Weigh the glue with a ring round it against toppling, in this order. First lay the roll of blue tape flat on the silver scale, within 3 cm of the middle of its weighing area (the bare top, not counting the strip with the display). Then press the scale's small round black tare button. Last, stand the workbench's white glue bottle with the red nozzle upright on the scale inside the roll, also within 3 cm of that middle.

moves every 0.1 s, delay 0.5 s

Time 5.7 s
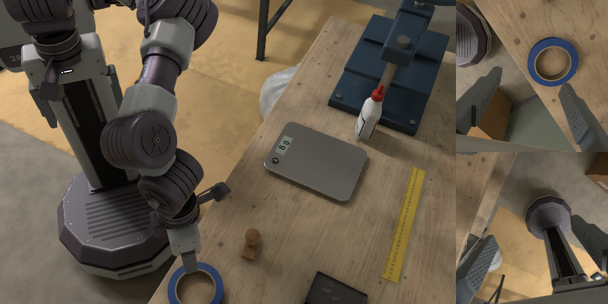C554 R439634372500600501405501470104e380563387 L480684332500600501530501405071e481597395

L500526504
L501526504
L500523504
L500518504
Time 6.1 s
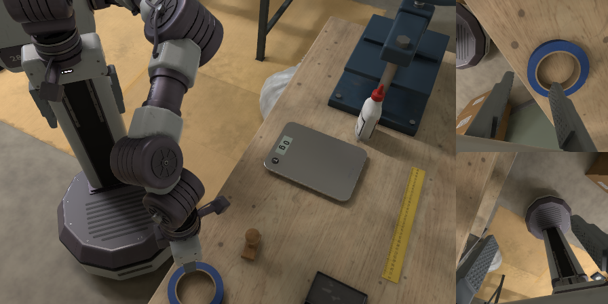C554 R439634372500600501405501470104e380563387 L480696332501600501530501405048e482604393

L500512504
L501507503
hold
L500501503
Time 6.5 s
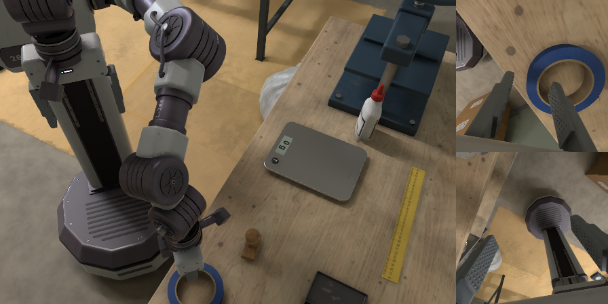C554 R439634372500600501405501470104e380563387 L480707333500600501530501405048e483611392

hold
hold
hold
hold
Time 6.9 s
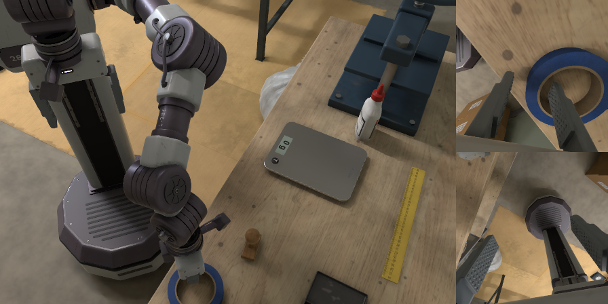C554 R439634372500600501405501470104e380563387 L480710333500600501530501405048e483613391

L501501505
L501501506
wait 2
L500500503500500500488
L500501502e488512492
L500502501500499500460e489514492
L500502502500499500460
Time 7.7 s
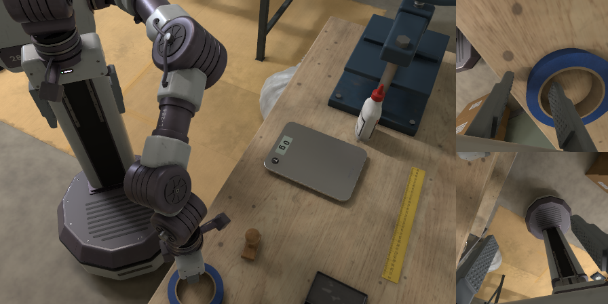C554 R439634372500600501405501470104e380563387 L480711333501600501530501405048e484613392

hold
hold
hold
hold
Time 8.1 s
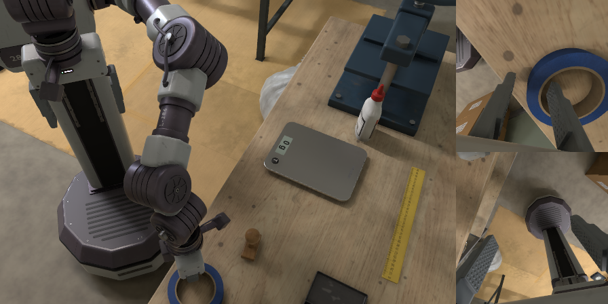C554 R439634372500600501405501470104e380563387 L480711333500600501530501405035e484615392

hold
hold
L500496503
L500490504
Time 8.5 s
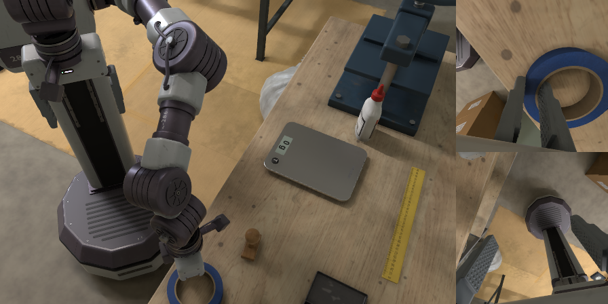C554 R439634372500600501405501470104e380563387 L480711333501600501530500405019e484615391

L501482504
L502474505
L504467508
L507462513
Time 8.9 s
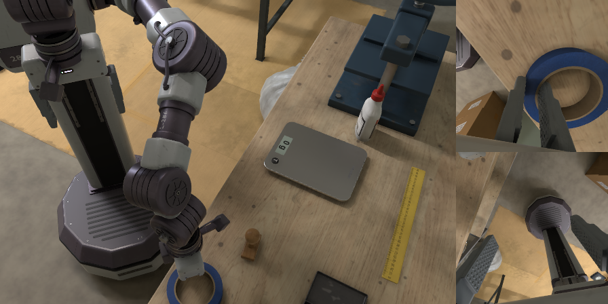C554 R439634372500600501405501470104e380563387 L480711333501600501530501405018e484615391

L512464518
L517467523
L522474528
L526479532
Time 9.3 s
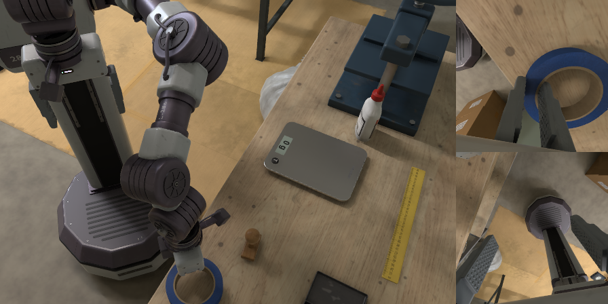C554 R439634372500600501405501470104e380563387 L480702333501600500530500405018e485608394

L528486534
L529491535e519493521
L530496533e517496520
L531499532e516500519
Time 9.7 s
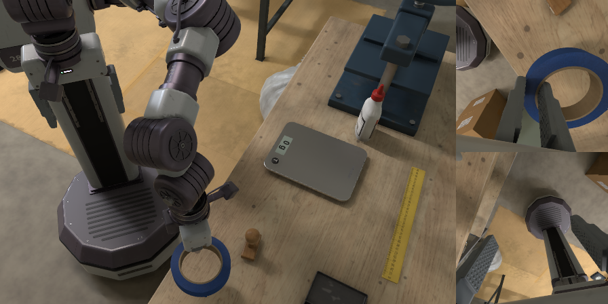C554 R439634372500600501405501470104e380563387 L486687340501600500530500405018e494598403

L531501533
L530501533
L530501534
L530502533
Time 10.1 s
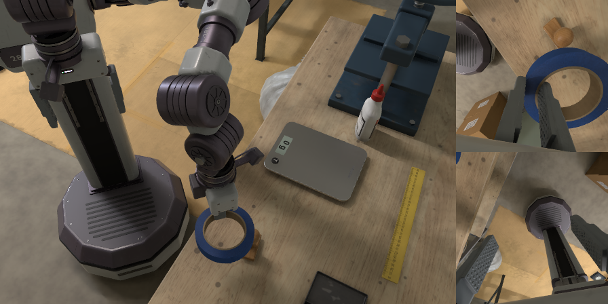C554 R439634372500600501405501470104e380563387 L498681354501600500530500405018e505594416

L530502533
L530503532
L530504534500500500500
L529505534e508504519
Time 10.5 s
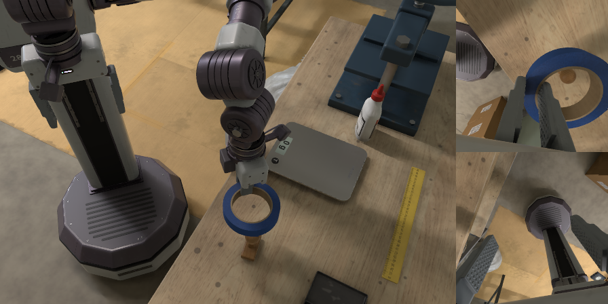C554 R439634372500600501405501470104e380563387 L511681367500600500530500405018e514595429

L530505534
L529505533
L530507533
L531509532
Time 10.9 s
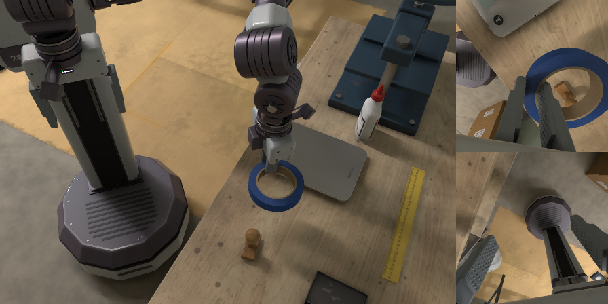C554 R439634372500600501405501470104e380563387 L524683381500600501530501405018e521598442

L530512531
L529515530
L527520528
L523525523
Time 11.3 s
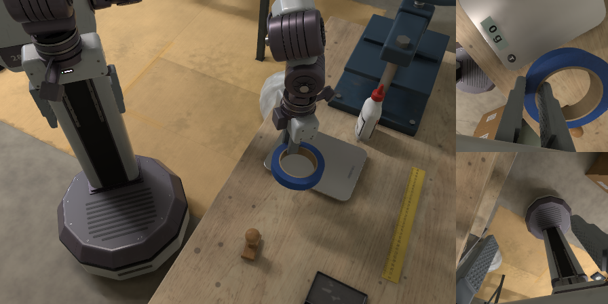C554 R439634372500600501405501470104e380563387 L536685395500600500530500405018e525601455

L516527515
L508525508
L503518504
L501511502e500506491
